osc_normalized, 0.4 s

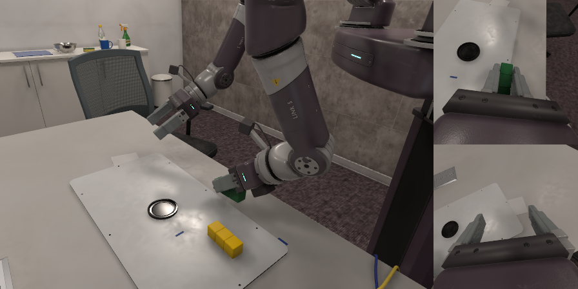R 592 -36 838, 73 38 -57, 46 -89 0, 94. L 389 135 787, 64 -45 -62, -63 -77 -10, 28. Camera 366 650 1132, 8 -89 -44, -99 -10 3

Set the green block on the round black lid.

[0.000, 0.000, 0.000, 0.000, 0.000, 0.000, -1.00, 0.320, 0.122, 0.062, 0.176, -0.068, 0.383, 0.61]
